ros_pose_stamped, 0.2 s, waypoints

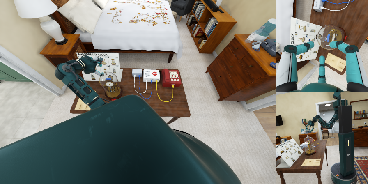R 12 587 380, 35 36 -86, -61 -62 -50, 51, tips 0 -34 152, 29 17 152, -29 17 152. Base. Head 64 60. Camera 59 60 860, 22 45 -87, 90 -44 0
pose: {position: {x: 0.0115, y: 0.5874, z: 0.3798}, orientation: {x: -0.894, y: 0.365, z: -0.097, w: 0.242}}
gripper: {position: 0.0511}
thumb: {thumb_x: 0.0000, thumb_y: -0.0342, thumb_z: 0.1520}
index: {index_x: 0.0294, index_y: 0.0170, index_z: 0.1520}
middle: {middle_x: -0.0290, middle_y: 0.0167, middle_z: 0.1521}
base: {forward: 0.0000, left: 0.0000, turn_left: 0.000}
head: {pan: 1.118, tilt: 1.048}

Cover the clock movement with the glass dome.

pose: {position: {x: 0.0084, y: 0.5835, z: 0.3986}, orientation: {x: -0.894, y: 0.366, z: -0.099, w: 0.240}}
gripper: {position: 0.0515}
thumb: {thumb_x: 0.0000, thumb_y: -0.0341, thumb_z: 0.1521}
index: {index_x: 0.0305, index_y: 0.0171, index_z: 0.1517}
middle: {middle_x: -0.0298, middle_y: 0.0172, middle_z: 0.1517}
base: {forward: 0.0001, left: 0.0000, turn_left: 0.000}
